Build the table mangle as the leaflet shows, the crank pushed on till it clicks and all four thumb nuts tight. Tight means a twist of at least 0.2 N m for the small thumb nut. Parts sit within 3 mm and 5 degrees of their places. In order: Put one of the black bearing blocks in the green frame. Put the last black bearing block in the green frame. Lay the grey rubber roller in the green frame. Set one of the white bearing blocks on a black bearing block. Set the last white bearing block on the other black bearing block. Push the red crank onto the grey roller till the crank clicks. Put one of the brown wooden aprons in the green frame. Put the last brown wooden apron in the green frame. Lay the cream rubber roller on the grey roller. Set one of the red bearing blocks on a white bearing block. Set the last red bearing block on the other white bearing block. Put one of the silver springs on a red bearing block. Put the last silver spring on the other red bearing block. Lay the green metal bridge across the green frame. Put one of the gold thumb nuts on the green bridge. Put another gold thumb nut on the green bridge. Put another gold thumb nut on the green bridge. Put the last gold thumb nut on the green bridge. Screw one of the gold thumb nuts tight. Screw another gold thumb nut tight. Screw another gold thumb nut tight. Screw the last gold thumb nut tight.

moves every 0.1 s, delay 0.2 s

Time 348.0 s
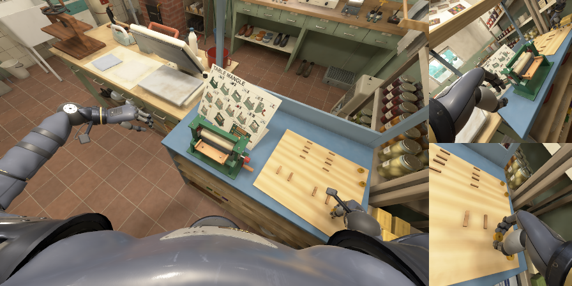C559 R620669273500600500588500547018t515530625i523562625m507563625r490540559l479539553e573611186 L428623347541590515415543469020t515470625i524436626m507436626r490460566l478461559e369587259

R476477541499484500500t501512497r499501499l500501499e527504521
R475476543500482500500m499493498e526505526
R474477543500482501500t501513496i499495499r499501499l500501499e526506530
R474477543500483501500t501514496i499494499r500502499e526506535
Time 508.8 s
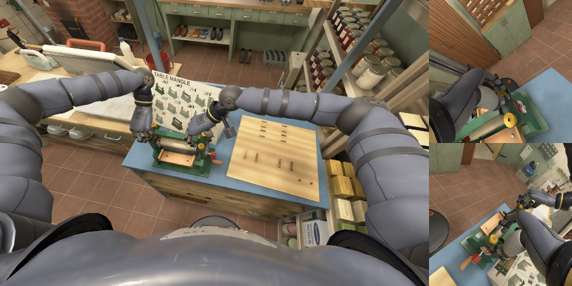C559 R484625329500600500401500488036t515521625i524572625m507572625r490541566l478539559e582568310 L427631342501600501541499591010t523465624i523443624m506437625r490460560l480461554e392557309

L505499498500510500500
L505499497500502500500i500502499r500499498l500499499
hold
Lt494489496
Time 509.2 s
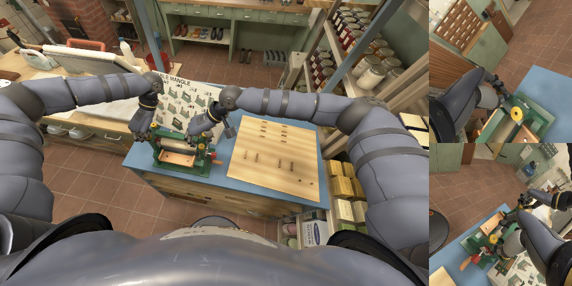C559 R484625329500600500401500488036t515521625i524572625m507572625r490541566l478539559e582568309 L427631342500600500561500579005t525460623i523444623m506437625r490459558l479461553e393556309

L504498497500495499500t493495498i500498501m500506498r500500501l500500501
L505497497500488499500t491507501i501490502m500498500r500500504l500501503
L504497497500473500500t490517501i501485502m500492500r500501508l500501506
L504498497500457500500t490518501i500486501m500492499
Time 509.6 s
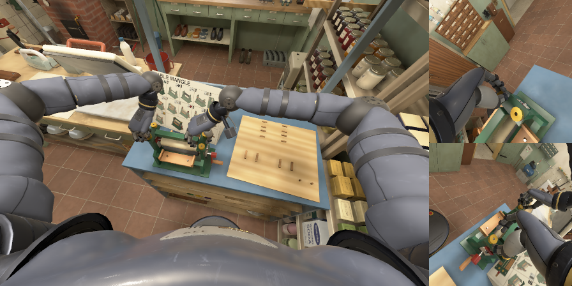C559 R484625329500600500401500488036t515521625i524572625m507572625r490541566l478539559e582568309 L427631342500600500555500583008t525462623i523442624m507436626r490459558l479460553e393556309

L503499498500449499500t490516500m500493499e487505489
L500500500500448499500t497507500m500497500r499500502l500500502
L499500500500448500500t500501500
L499501500500448500500r500500501e476501477
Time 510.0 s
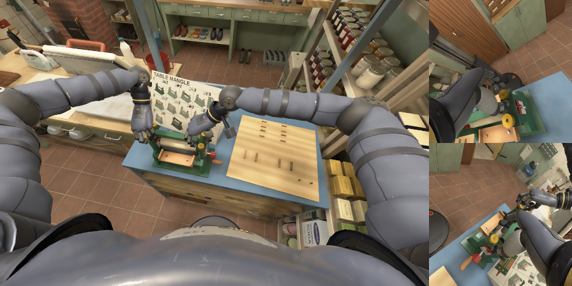C559 R483625329500600500401500488036t515521625i524572625m507572625r490541566l478539559e582568310 L427630342500600500488500599038t514480624i523428625m507428625r490460565l479461558e387559306

L499501500500447499500t501498500
L500501499500450499500
L500500499500467499500
hold
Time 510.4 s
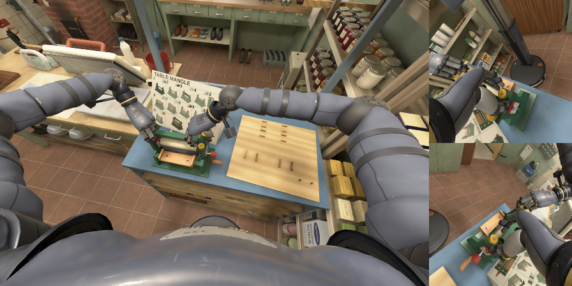C559 R484625329500600500401500488036t515521625i524572625m507572625r490541566l478539559e582568310 L427631342500600500422500563036t515479624i523428625m506428625r490460566l478461559e377559294

hold
hold
hold
hold
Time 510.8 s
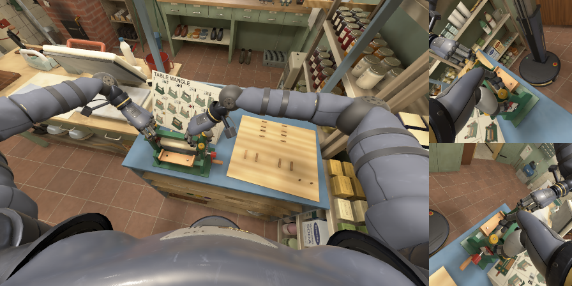C559 R483625329500600500401500488036t515521625i524572625m507572625r490541566l478539559e582568310 L427631342500600500416500554036t515479624i523428625m507428625r490460566l478461559e375559292

hold
L501500499
L501500500
hold
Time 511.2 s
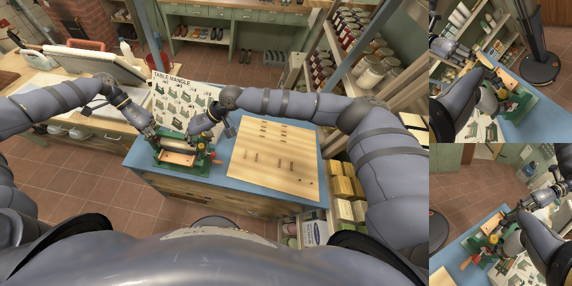C559 R484625329500600500401500488036t515521625i524572625m507572625r490541566l478539559e582568310 L427631342501600500416500554036t515479624i523428625m507428625r490460566l478461559e375559292

hold
hold
Lt500496500i500504500m500505500
hold
Lt500496500i500504500m500505500
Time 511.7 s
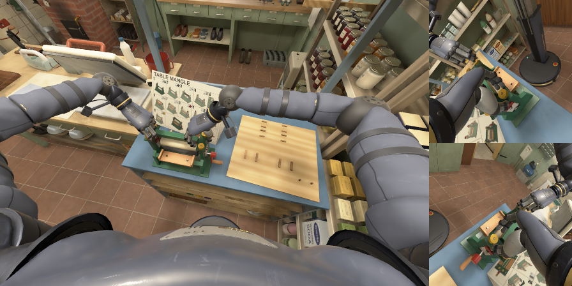C559 R483625329500600500401500488036t515521625i524572625m507572625r490541566l478539559e582568310 L427631342501600500416500554036t515479624i523428625m506428625r490460566l478461559e375559292

Lt500497500i500504500m500505500
Lt500497500i500504500m500505500
Lt500497500i500504500m500505500
Lt500497500i500504500m500499500
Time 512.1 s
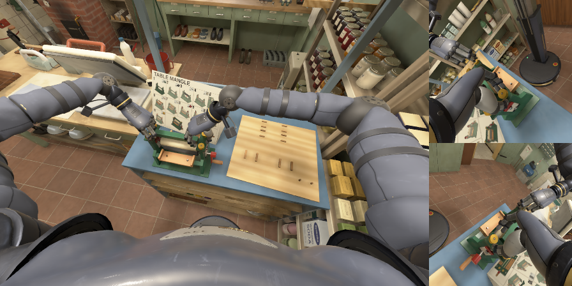C559 R483625329500600500401500488036t515521625i524572625m507572625r490541566l478539559e582568310 L427631342501600500416500554025t515474624i523433625m506434625r490460566l478461559e375559292

Lt500497500i501500500m500499499
Lt500496500i500499500
Lt501490497i499506498m500507498r500500499
Lt502478492i498514495m499514495r500500497l501499498
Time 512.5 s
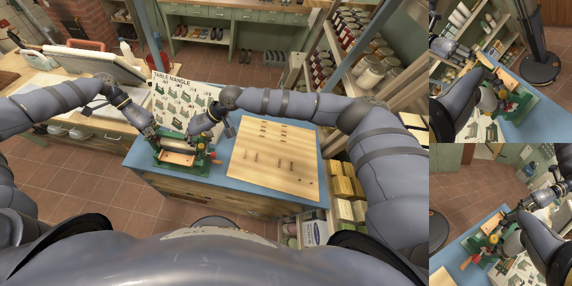C559 R483625329500600500401500488036t515521625i524572625m507572625r490541566l478539559e582568310 L427631342501600500416500554022t515471624i524435626m507434625r490460566l478461559e375559292

Lt504468485i497520493m499519492
L500499500500510500500r500500497l501499497e505496507
L500499500501531500500t505468486r500500497
L500499500501548501500t504469486m499517492l500500498
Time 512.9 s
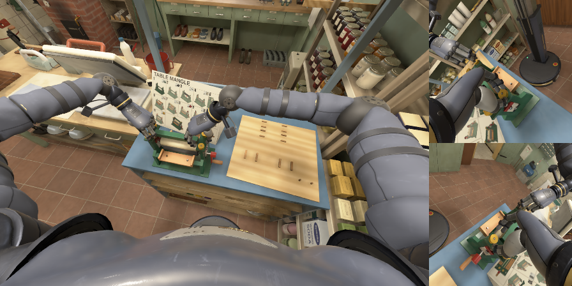C559 R483625329500600500401500488036t515521625i524572625m507572625r490541566l478539559e582568310 L427631342501600500419501559016t515468623i524437625m506437625r490460563l479460557e376559294

L500499499500554501500t500469486i497519493r500500497l500500498e528500529
L498499498500555501500
L497499498500554501500t491471487i498521492m501512494r500500497l500499498e521494519
L495499498500554502500t486473487l500499498
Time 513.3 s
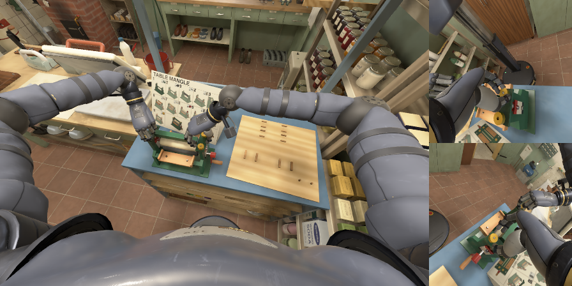C559 R483625329500600500401500488036t515521625i524572625m507572625r490541566l478539559e581568309 L428631342501600501484499599011t528465622i523435625m504442624r490460560l479460554e386560304

L494498499500555502500t481474488i498523491m501507496r500499497l500499498
L493497501500545501500t477475488m501503497l500499498e507492506
L493497502501523501500t485475489i496523493m500507496e501490502
Lm500506497r499499499e499495500
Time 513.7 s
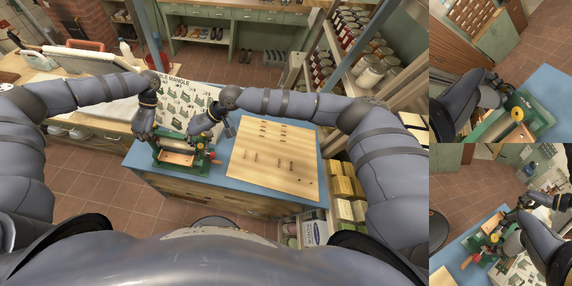C559 R483625329500600500401500488036t515521625i524572625m507572625r490541566l478539559e581568310 L428632341501600499556500583000t535453618i525436625m505451621r491459557l478459552e392558310

L494496503501501501500
Lt486480490i496524491m501506496r499498499
Lt488482492i496522492m501504497r500499500
Lt485496500i498511496m501495501r500501502l501501502
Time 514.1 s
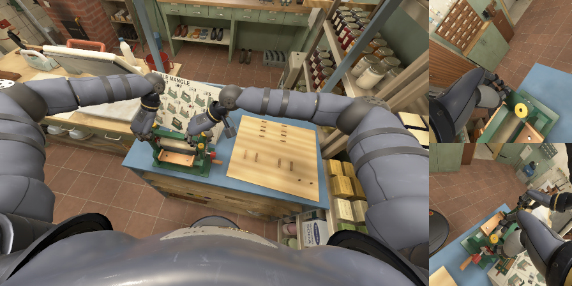C559 R483625329500600500401500488036t515521625i524572625m507572625r490541566l478539559e581568310 L428631341501600499561500579000t536453618i525437626m505453621r490458556l478458551e393557310

Lt480515505i499496499m501484504r500502506l500501504
Lt479524505i500490499m501477505r500503507l500502505
Lt476529505i500490499m501475505r500501507
Lt473534506i499492499m502472506l500500502
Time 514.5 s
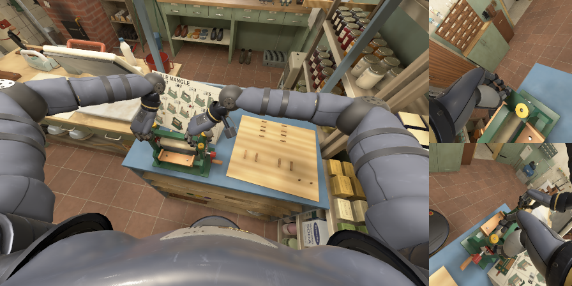C559 R483625329500600500401500488036t515521625i524572625m507572625r490541566l478539559e581568310 L428631341501600499561500579000t536453618i524434626m505453619r490460561l478460555e393556310

Lt471535504i500497500m502469505r500500502l500500502
Lt491511500i500500501r500500502
Lt495506500m500499500r500500501
Lt498501501i500501500m499507500l501500501
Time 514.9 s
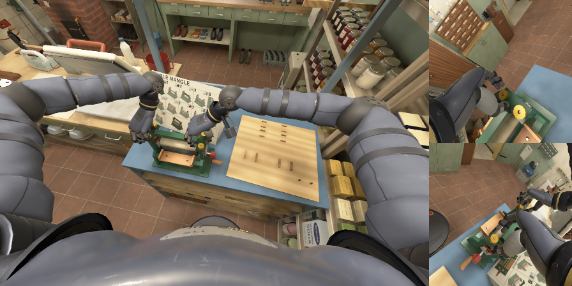C559 R484625329500600500401500488036t515521625i524572625m507572625r490541566l478539559e583568310 L427631342500600500561500579046t512484623i524427625m507420625r490460565l478460558e394556310

Lt499499501m499508500l501500501
Lt499499501m500504500
Lt498500500m500502500
Lt498500500l500501501
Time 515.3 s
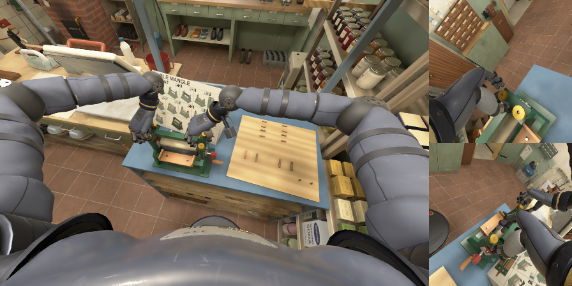C559 R483625329500600500401500488036t515521625i524572625m507572625r490541566l478539559e582568310 L427630342500600500561500579039t514482625i524428625m506427625r490460566l479460559e392556310

L501500499500498500500t498499500
L501499499500493500500t499498500
L501498500500482500500
L500499500500464500500t501498500
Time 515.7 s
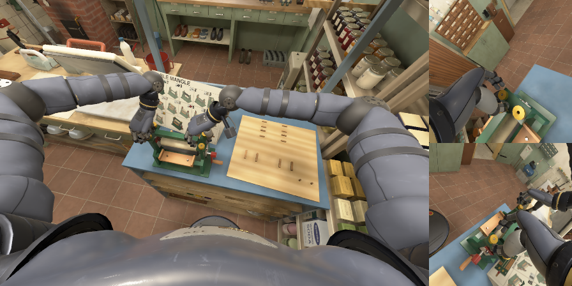C559 R484625329500600500401500488036t515521625i524572625m507572625r490541566l478539559e582568310 L427630342500600500557500582038t513481625i524428625m506428625r490460566l478461560e393556310

L499500500500452499500t502498500e490505492
L498501500500448499500
L499500500500447500500
L500501499500447500500e476503477
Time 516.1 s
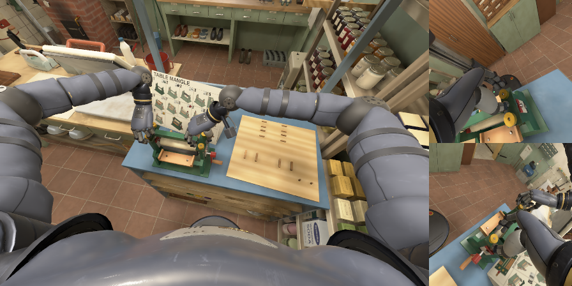C559 R483625329500600500401500488036t515521625i524572625m507572625r490541566l478539559e582568310 L427630342500600500495500600036t514479625i524428625m506428625r490460566l478461560e389559306

L500501499500457499500
L500500499500478499500
hold
hold
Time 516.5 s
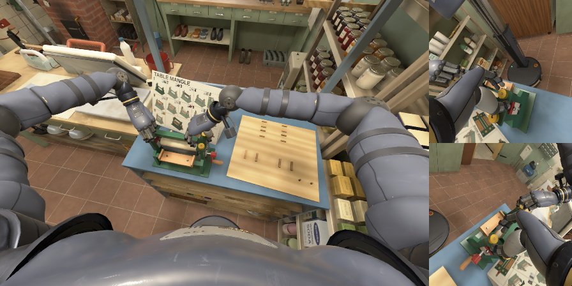C559 R484625329500600500401500488036t515521625i524572625m507572625r490541566l478539559e582568310 L427631342500600500439500580036t514478625i524428625m506428625r490460566l478461560e381560299

hold
hold
Lt501494500i500505500m500505500
hold
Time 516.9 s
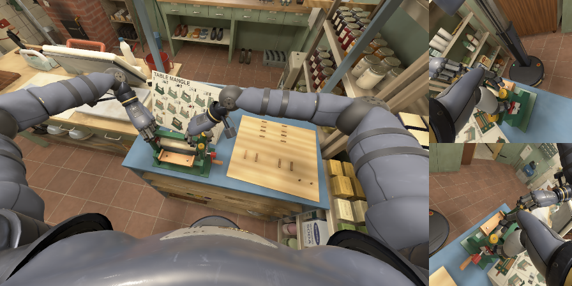C559 R483625329500600500401500488036t515521625i524572625m507572625r490541566l478539559e582568309 L427631342500600500439500579036t514478625i524428625m506428625r490460566l478461560e380560298

Lt500494500i500505500m500505500
Lt500494500i500505500m500505500
Lt500495500i500505500m500505500
Lt500495500i500505500m500505500
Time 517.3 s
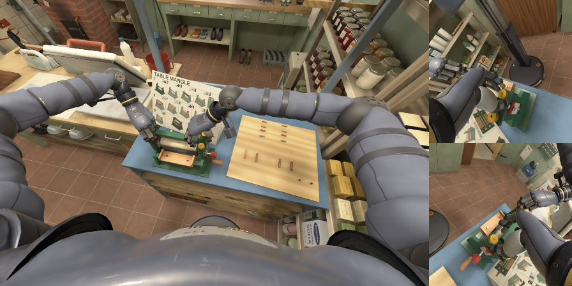C559 R483625329500600500401500488036t515521625i524572625m507572625r490541566l478539560e582568310 L427631342500600500439500580023t515472625i524434625m506434625r490460566l478461560e381560298

Lt500499500i500505500m500499500
Lt500495498i499502499m500502499
Lt501488496i499504498m500505497r500499498l501499498
Lt501485495i499504498m500507497r500500497
L500500500500508500500t501487496i499505498l501499497
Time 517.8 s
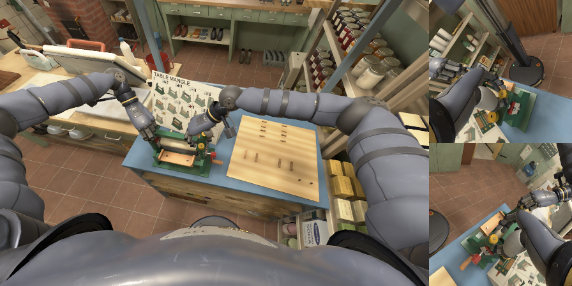C559 R483625329500600500401500488036t515521625i524572625m507572625r490541566l478539559e582568310 L427631342500600500439500580019t515469625i524437625m506435625r490460566l479461559e381560299

L500500499500525500500r500500497
L500500499500538500500r500500497l500500498e518498518
L501500500500542501500t499486496i499506499m500507498r500500497l500500498
L501499500500543501500t497484495i499507498r500500497l500500498e517495515
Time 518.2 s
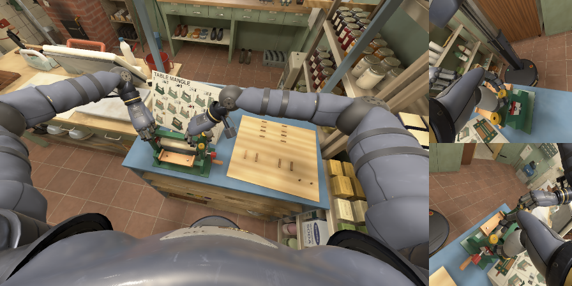C559 R483625329500600500401500488036t515521625i524572625m507572625r490541566l478539560e582568310 L427631342501600500469500595017t518469624i523437625m506436625r490460562l479460556e385560303

L500500499500543500500t494483495i499509498m500507498r500500497l500499498
L499500499500543500500t491484495l500499498
L501500499500543500500t490484495i499506499m500508497r500499497l500499498e509493508
L503500499500534501500t489485495l500499498
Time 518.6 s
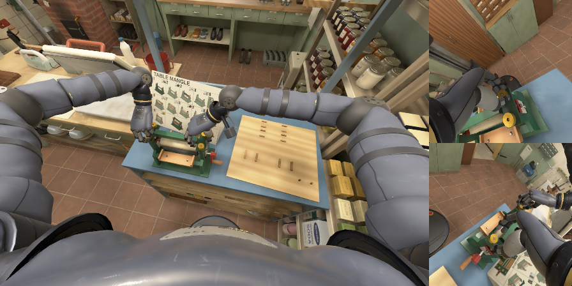C559 R483625329500600500401500488036t515521625i524572625m507572625r490541566l478539559e582568310 L427631342501600500533499594013t522466624i523440625m506436625r490460559l478459553e391558308

L504499498500517501500i500502499m500508496l500499498
Lt488487495m500509496r500499499
L504499497500501499500
hold
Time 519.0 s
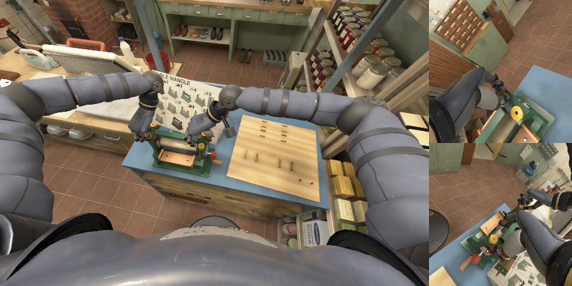C559 R484625328500600500401500488036t515521625i524572625m507572625r490541566l478539559e582568309 L427630342499600500561500579010t522464624i523442624m506436625r490459557l478458551e393556309

L504499496t488488495i500499500m500510496r499498499
L504499496500497500500t493494498i500499500m500506498r500499500
L504498496500492500500t499499500i500501500m500501500r500501500
L504498497500481499500t500501500i500499500m500499500r500501500
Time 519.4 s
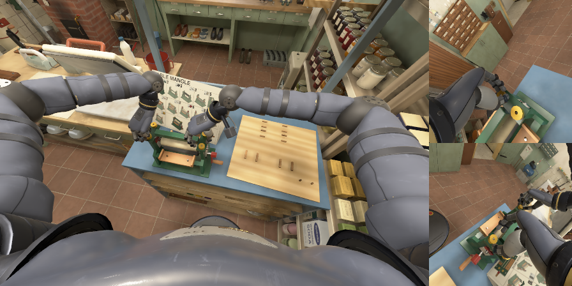C559 R484625329500600500401500488036t515521625i524572625m507572625r490541566l478539559e582568309 L427630342500600501561500580011t522464624i523442624m506436625r490457556l478458551e393556309

L504498497500465499500t499502500i500498500m500497500r500501500
L503499498500453499500t499503499i500496500m500497499e490504491
L503499499500448499500t497508500i500492501m500493500r500500502l500501501
L501499499500447499500t494510500i500489501m500495500r500502503l500502504
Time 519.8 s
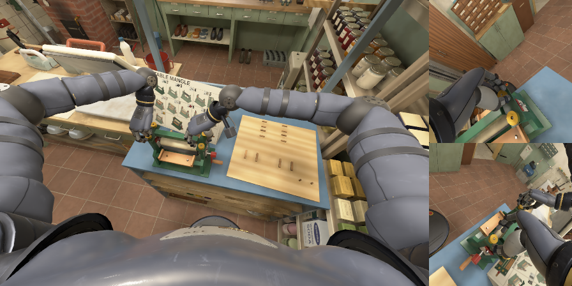C559 R484625329500600500401500488036t515521625i524572625m507572625r490541566l478539559e582568310 L427630342500600500518500598018t523469624i524439624m506433625r490459556l478458551e391558308

L500500499500448499500t493510500i500488501r500501506l501503504e476502478
L499500500500449500500t495505500i500494500r500501504l501501505
L499501500500449500500t498501500i500499500r500500503
L500501499500458499500i500502500r500500502l500500503
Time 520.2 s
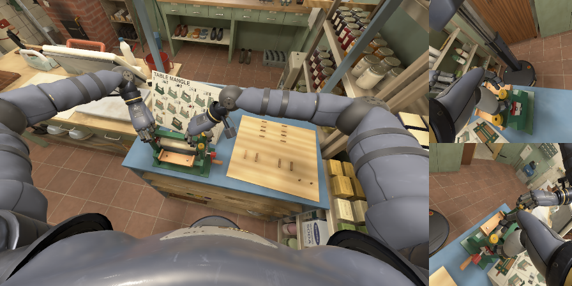C559 R483625329500600500401500488036t515521625i524572625m507572625r490541566l478539559e582568310 L427630342499600500442500582037t516479624i524426625m506428625r490460561l479461555e381559299

L500500499501479499500r500500502
L500499500501494499500r500500502l500500502
Lr500500502
Lr500500502
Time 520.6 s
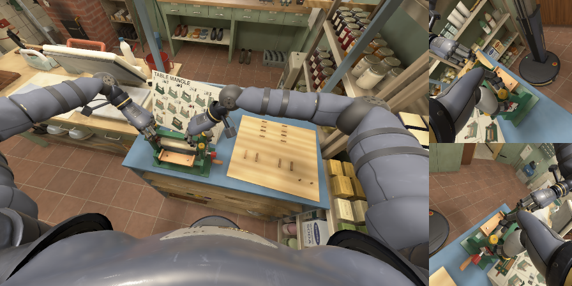C559 R484625329500600500401500488036t515521625i524572625m507572625r490541566l478539559e582568310 L427630342500600500416500554035t516478624i524428625m506428625r490460564l478461558e375560292

Lt499500500
Lt499497500i500503500m500503500
Lt500495500i500504500m500505500
Li500504500
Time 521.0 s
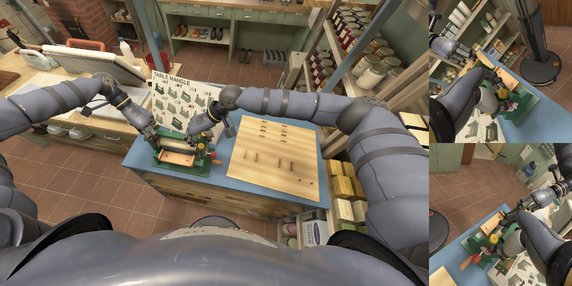C559 R483625329500600500401500488036t515521625i524572625m507572625r490541566l478539560e582568310 L427630342501600500416500554034t515478624i524429625m506428625r490460566l478461559e375560292

Lt500496500i500504500m500505500
Lt500496500i500504500m500505500
Li500504500m500505500
L500500500t500496500i500504500m501500500
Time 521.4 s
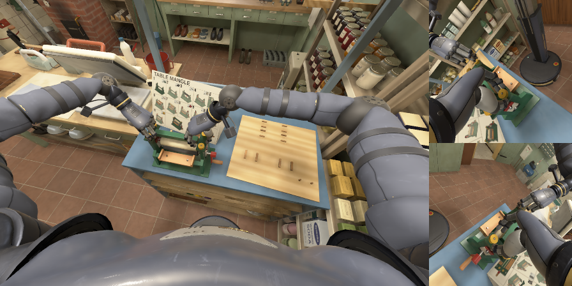C559 R483625329500600500401500488036t515521625i524572625m507572625r490541566l478539559e582568310 L427630342501600500416500554023t515472624i524434625m506434625r490460566l478461559e375560292

Lt500499500i500499500m500499500
Lt501489497i499505499m500506498r500499499
Lt502477491i498511496m499514494r500500497l501500498
L500500500500503500500t502476491i498513496m499514494
L500500500500521500500i498514495m499514494r500500497l501500497e512498516
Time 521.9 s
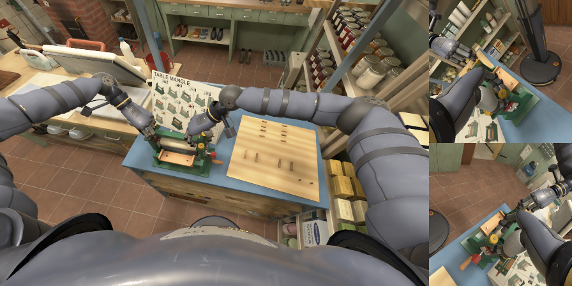C559 R483625329500600500401500488036t515521625i524572625m507572625r490541566l478539559e582568310 L427630342501600500416500554018t515469624i524436625m506436625r490460565l479461559e375560292

L500500500500542501500i498513496r500500497
L500500500500552501500t502474490i498514495m500514494r500500497l500500498
L499500499500554501500t499471488i498516495m501515494r500500497l500500498e526498526
L498500498500554501500t494469486i497519493m501514493r500500497l500500498
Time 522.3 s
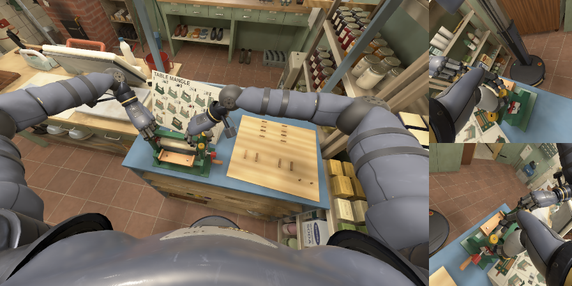C559 R483625329500600500401500488036t515521625i524572625m507572625r490541566l478539559e582568309 L427630342501600501455500589014t523467623i524436625m504440624r490460561l479460556e383560301

L496500498500554501500t489471486i497520492l500499498e520494518
L494499498500555501500t484472487i497522492m501509495r500499498l500499498e514493512
L493499499501552501500t480474488i498523491l500499498e508492507
L493498501501534501500t487474488i499522493m501508495l500499498
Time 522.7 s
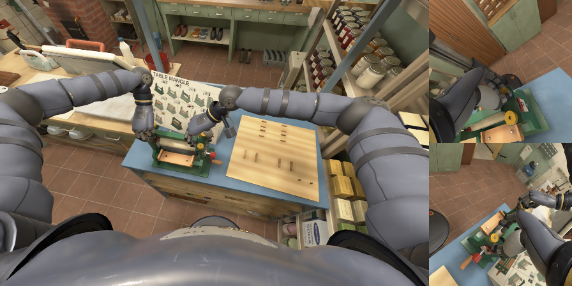C559 R483625329500600500401500488036t515521625i524572625m507572625r490541566l478539559e581568310 L428631342501600500535500594004t535460621i522434625m504448622r491460558l479460553e391558309

L493497501501513501500t486479490i498523493r499499499
hold
Lt485481491i497523492m500505497r499499499l500499499
Lt487480491m500505497
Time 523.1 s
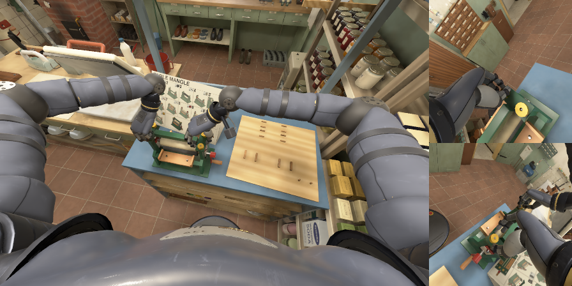C559 R483625329500600500401500488036t515521625i524572625m507572625r490541566l478539559e581568310 L428632341501600499562500579000t536452618i524437626m505453620r490459557l478459551e392557310

Lt485488495i498516494m500499499r500500501l500500501
L494499503t483507503i500503498m501487503r500499504l501502503
Lt480526507i500493499m501482504r500501505l501503508
Lt479530507i500492499m501476505
Lt476536508i500492500m502473506r500503504
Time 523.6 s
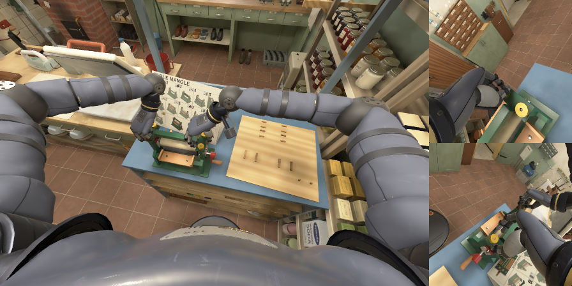C559 R483625329500600500401500488036t515521625i524572625m507572625r490541566l478539559e581568310 L428632341501600499562500578000t536450617i524435626m504452620r490458559l478459553e392557310

Lt474536505i500496500m503472505r500502503
Lt487516500i500499500m503486502r500501503l500500501
Lt497501500i500501500m501500500
Lt500496500m499506499
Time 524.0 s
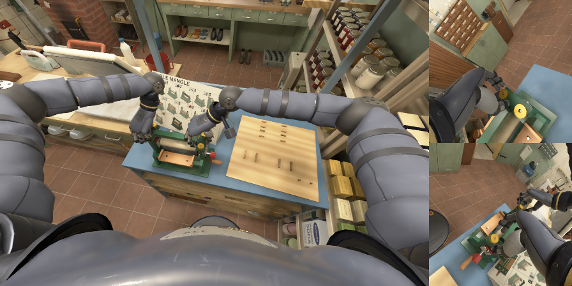C559 R484625329500600500401500488036t515521625i524572625m507572625r490541566l478539559e582568310 L427631342500600500561500579044t514484624i524427625m507424626r490461564l479461559e393557310

Lt501495500r500499501
L503499499t501495500m499503500r500499501
R500500500
Lt499497500
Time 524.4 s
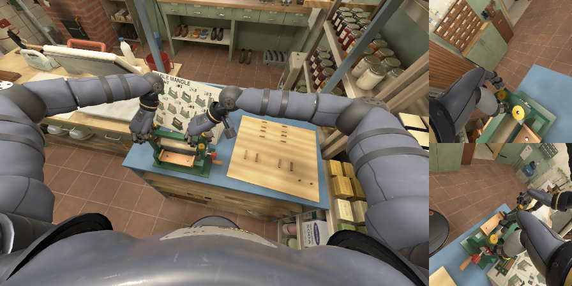C559 R483625329500600500401500488036t515521625i524572625m507572625r490541566l478539559e582568310 L427631342500600500561500579038t515481624i524428625m506427625r490460565l478461559e392557310

L499500500
L500499500500496500500t501499500
L500498500500489500500t501500500
L500499499500473500500
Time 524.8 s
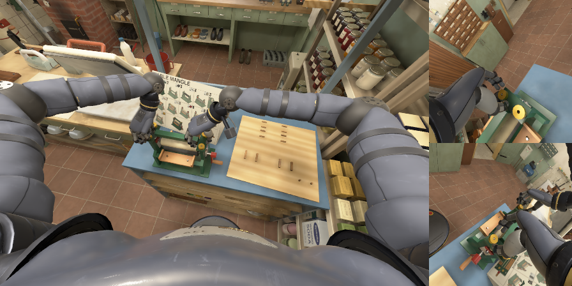C559 R484625329500600500401500488036t515521625i524572625m507572625r490541566l478539559e582568310 L427631342500600500561499579035t514478624i524428625m506428625r490460566l478461559e393557310

L500500500500456500500
L499500500500448500500e487504489
L499500500500447499500
L499500500500447499500
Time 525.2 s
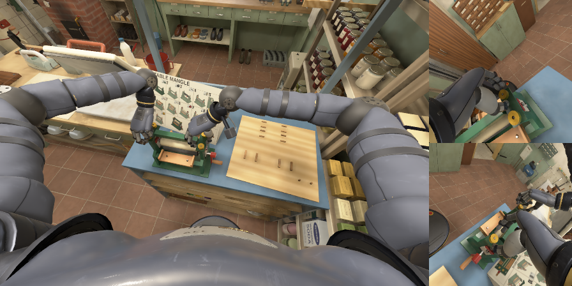C559 R484625329500600500401500488036t515521625i524572625m507572625r490541566l478539559e582568310 L427631342500600500515500599035t515478624i524428625m506428625r490460566l478461559e389559307

L500501499500450500500e477501478
L500500499500468500500
R500500499 L500500500500488499500
hold
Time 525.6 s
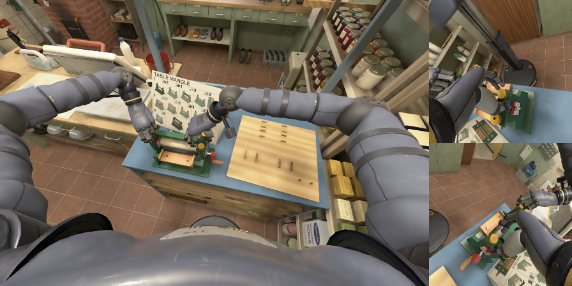C559 R484625329500600500401500488036t515521625i524572625m507572625r490541566l478539560e582568310 L427631342500600500448500585035t515478624i524428625m506428625r490460566l478461559e382560300

hold
hold
hold
Lt500496500i500505500m500505500
